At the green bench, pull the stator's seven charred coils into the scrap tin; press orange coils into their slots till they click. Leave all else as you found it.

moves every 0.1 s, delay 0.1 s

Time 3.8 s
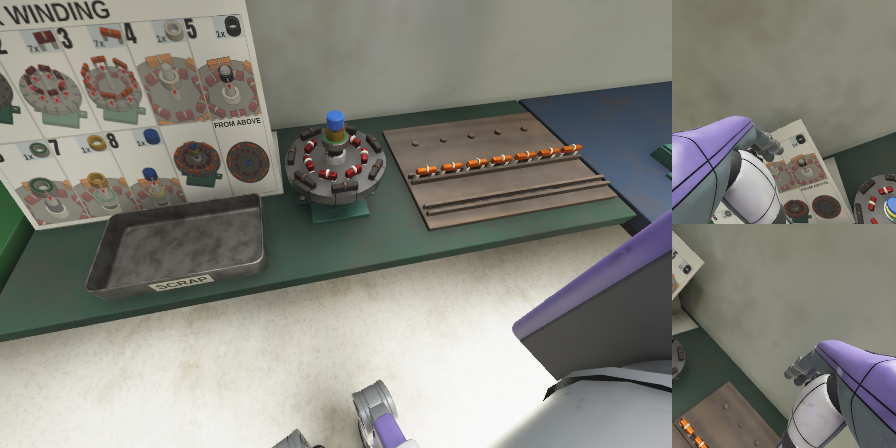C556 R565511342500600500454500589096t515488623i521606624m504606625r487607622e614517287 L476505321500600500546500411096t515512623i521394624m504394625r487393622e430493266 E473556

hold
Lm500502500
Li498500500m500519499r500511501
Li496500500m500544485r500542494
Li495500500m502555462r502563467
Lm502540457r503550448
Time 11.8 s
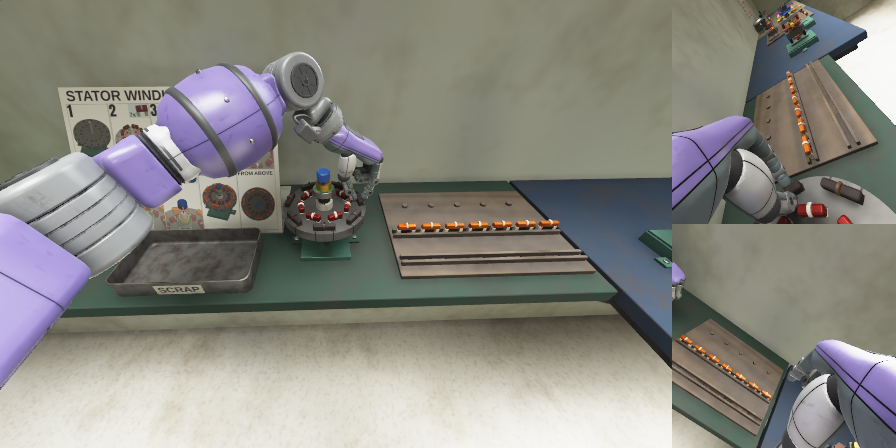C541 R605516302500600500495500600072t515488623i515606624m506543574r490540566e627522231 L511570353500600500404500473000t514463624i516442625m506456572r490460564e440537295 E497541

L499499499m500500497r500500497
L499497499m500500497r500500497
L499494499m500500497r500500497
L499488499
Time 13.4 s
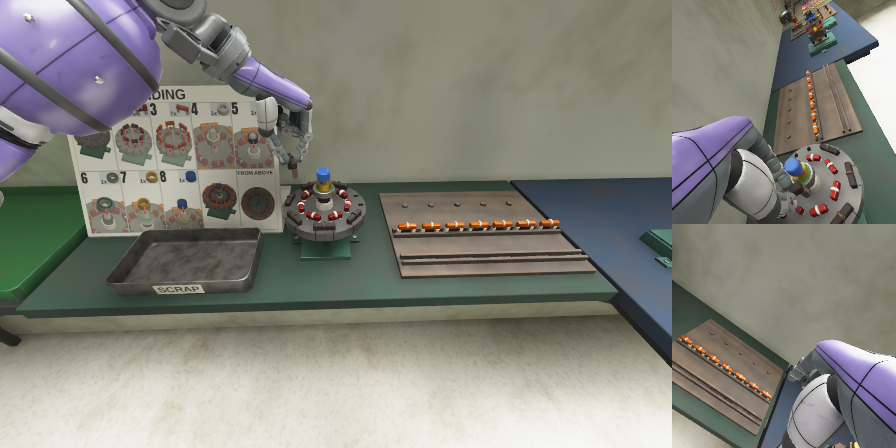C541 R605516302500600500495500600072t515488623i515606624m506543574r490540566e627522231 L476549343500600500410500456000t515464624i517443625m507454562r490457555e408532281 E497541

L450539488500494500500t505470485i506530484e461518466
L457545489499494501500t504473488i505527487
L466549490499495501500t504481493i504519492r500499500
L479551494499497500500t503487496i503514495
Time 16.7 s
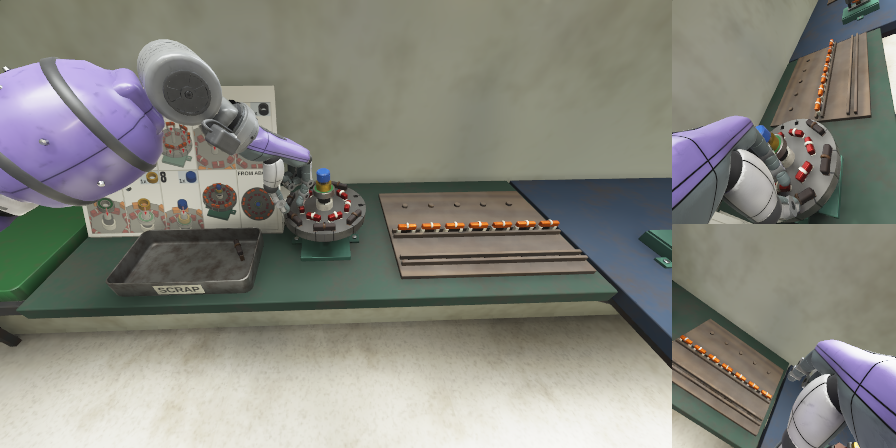C541 R605516302500600500495500600072t515488623i515606624m506543574r490540566e627522231 L482565338500600500425499434006t515468624i515439625m506456574r490460566e406538280 E497541

L500512499
L500513499t500497500i500502500
L500510499t500494500i500504500
L500505499i500502500
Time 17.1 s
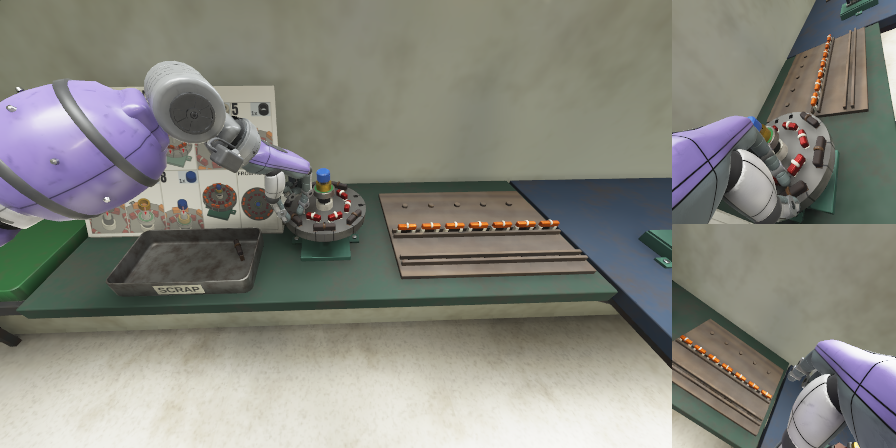C541 R605516302500600500495500600072t515488623i515606624m506543574r490540566e627522231 L482570337500600500424500434002t515464625i515439626m506456574r490460566e405540279 E497541

Lt500495500i500499500
Lt501495498i501507498
Lt502483493i503519493m500500497r500500498
Lt504473487i506530486r500500497
L500499500t504471485i506532484m500500497r500500497
L500497500t504471486m500500497r500500497
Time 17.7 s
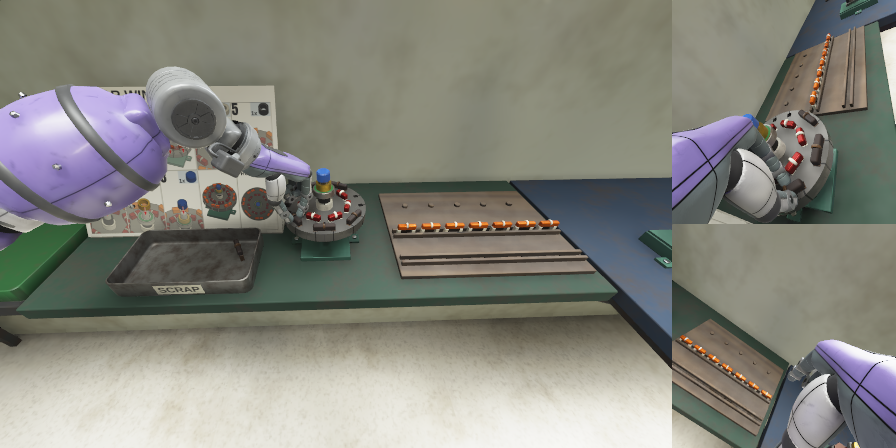C541 R605516302500600500495500600072t515488623i515606624m506543574r490540566e627522231 L482570337500600500425499434000t515462624i516441625m507456572r490460564e405540279 E497541

L499495500m500500497r500500497
L499492500m500500497r500500497
L499486499m500500497r500500497
L498478499
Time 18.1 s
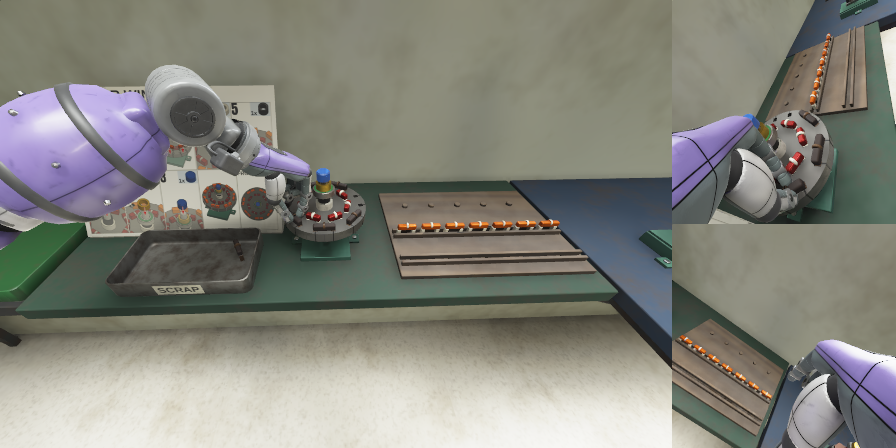C541 R605516302500600500495500600072t515488623i515606624m506543574r490540566e627522231 L481569337499600499425499434000t516461624i516441625m507456568r490459560e405539279 E497541

L493480497500499500500m500500497r500499497
L486487495500498500500
L473498489500495500500m500500497
L460512484500492500500m500499498r500499499e468504469
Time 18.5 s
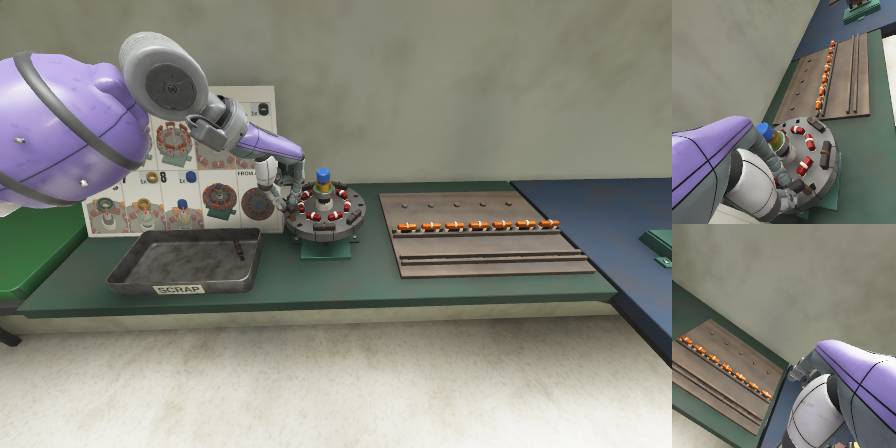C541 R605516302500600500495500600072t515488623i515606624m506543574r490540566e627522231 L477562335500600500426500433000t515461624i517441625m507456565r490459557e401537275 E497541

L450522481500489500500e463506459
L449529481500488500500e464506454
L462540486499490500500
L479547493499494500500t503478490i504524489r500499500
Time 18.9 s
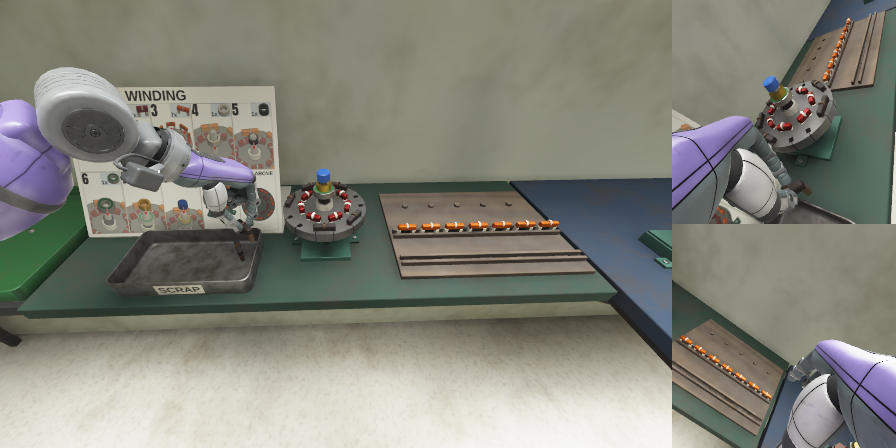C541 R605516302500600500495500600072t515488623i515606624m506543574r490540566e627523231 L457572328500600501438500422000t515461624i517441625m507455563r490458556e387540258 E497541

L492541498500497500500t501492497i501508497r500499500
L498528499t500501500i501500500r500501500
L500515499t500501500i501499500r500501500
L500505500t500501500i500498500
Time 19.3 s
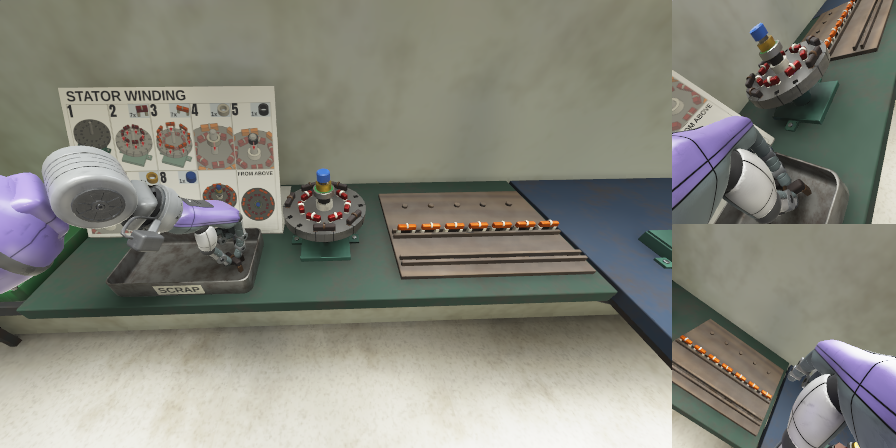C541 R605516302500600500495500600072t515488623i515606624m506543574r490540566e627523231 L453588326500600500441500419002t515464624i517439626m507455563r490458556e386545254 E497541

Lt501501500i500498500
Lt500507500i499495500m500500502r500500502
Lt500508500i499494500m500499504r500501505
Li499497500m500501506r500501505
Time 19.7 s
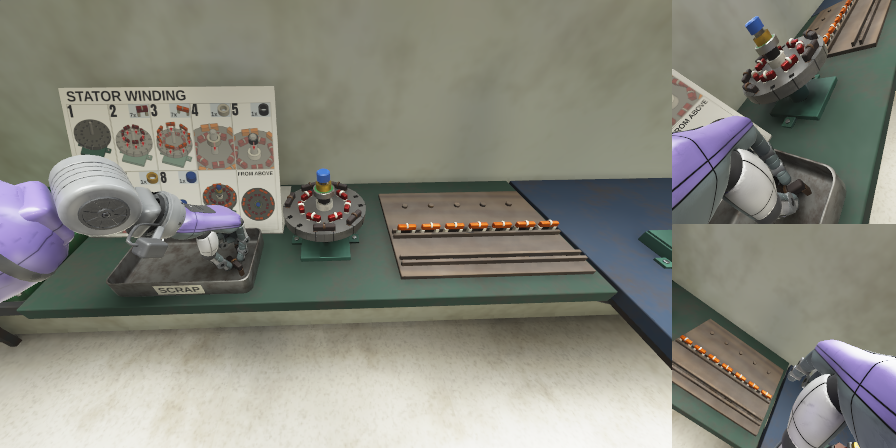C541 R605516302500600500495500600072t515488623i515606624m506543574r490540566e627522231 L453588326500600500441500419007t515468624i516435626m507455564r490458557e386545254 E497541

L500498500m500501503r500501506
L500496500m500502505r500501505
L501490501t500496500i500505500m499501506r500501504
L501480502t501493499i501507498m499500505
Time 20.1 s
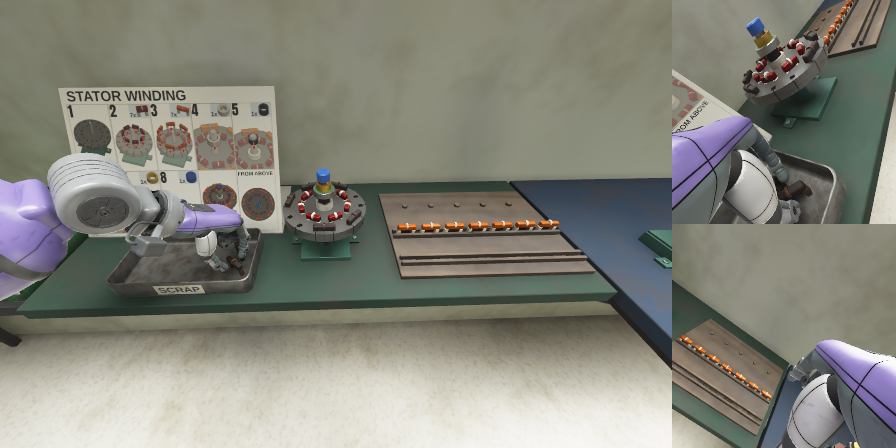C541 R605516302500600500495500600072t515488623i515606624m506543574r490540566e627522231 L453586327500600500441500419011t515471624i515434626m507457572r490460565e386544255 E497541

L503470507500499500500t500499500i500502499r500500501
L509462517500498500500t500498499i500504499e511487522
L516460529499496500500t501488496i502513496m500500498r500499498e520486534
L521464539499495500500t500500501i500500501m500500501r500499500e529486541
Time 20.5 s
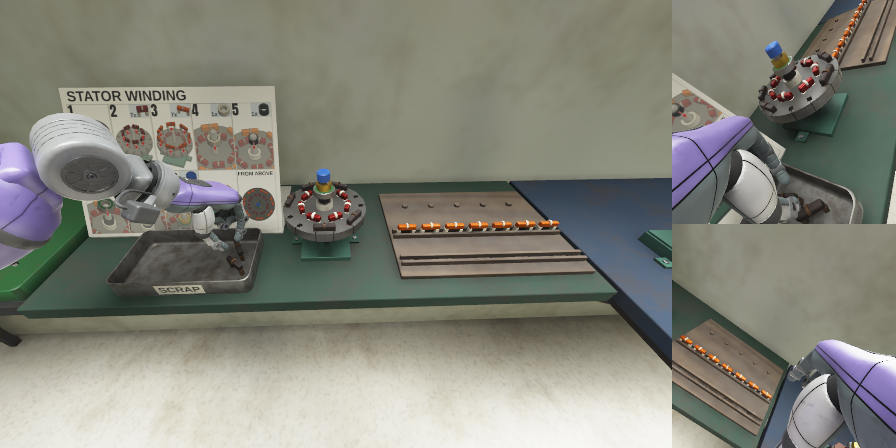C541 R605516302500600500495500600072t515488623i515606624m506543574r490540566e627522232 L456573332500600500443500418004t515467623i516440624m506456574r490460566e391539264 E497541

L526472544500494500500t500494499i500504499m500500499r500500499
L533478544501494500500t499507502i498492502m500500501r500501501
L539484539501494501500i499495501
L545488534501494501500r500500501
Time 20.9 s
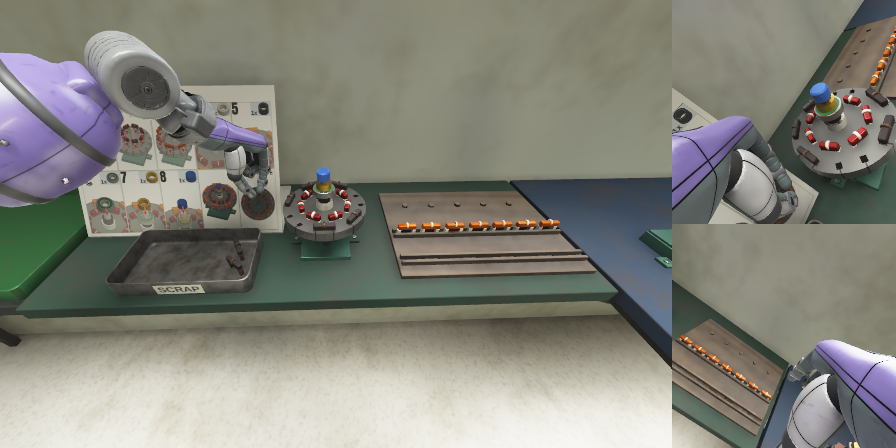C541 R605516302500600500495500600072t515488623i515606624m506543574r490540566e627522231 L468561350500600499450499413001t515465623i516442624m506456574r490460565e407534281 E497541

L550490529501493500500t500502501
L553492523501494500500e551487525
L553496518501495500500e548488519
L546504512501496500500
